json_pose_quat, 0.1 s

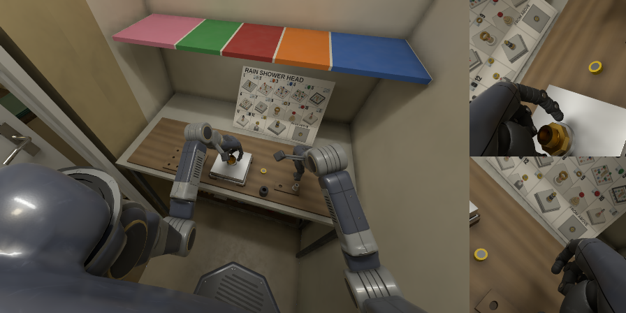R 521 -29 143, 0 -1 -100, 97 25 0, 32, tips 16 14 108, 16 79 109, 6 44 74, -10 40 66, -21 39 60. L 517 217 80, 0 0 -100, -87 49 0, 17, tips -5 -24 124, 34 -68 125, 7 -44 74, -10 -41 66, -21 -40 59. Camera 103 30 689, 56 24 -80, 39 -92 0
{"right": {"position": [0.521, -0.029, 0.143], "rotation": [0.002, 0.611, 0.792, -0.002], "gripper": 0.032, "thumb": [0.016, 0.014, 0.108], "index": [0.016, 0.079, 0.109], "middle": [0.006, 0.044, 0.074], "ring": [-0.010, 0.040, 0.066], "little": [-0.021, 0.039, 0.060]}, "left": {"position": [0.517, 0.217, 0.080], "rotation": [0.001, -0.503, 0.864, 0.000], "gripper": 0.017, "thumb": [-0.005, -0.024, 0.124], "index": [0.034, -0.068, 0.125], "middle": [0.007, -0.044, 0.074], "ring": [-0.010, -0.041, 0.066], "little": [-0.021, -0.040, 0.059]}}

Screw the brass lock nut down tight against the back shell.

{"right": {"thumb": [0.015, 0.014, 0.108], "index": [0.016, 0.080, 0.109], "middle": [0.006, 0.043, 0.074], "ring": [-0.010, 0.040, 0.065]}, "left": {"position": [0.517, 0.218, 0.080], "gripper": 0.028, "thumb": [0.012, -0.015, 0.124], "index": [0.017, -0.075, 0.125], "ring": [-0.010, -0.041, 0.065]}}
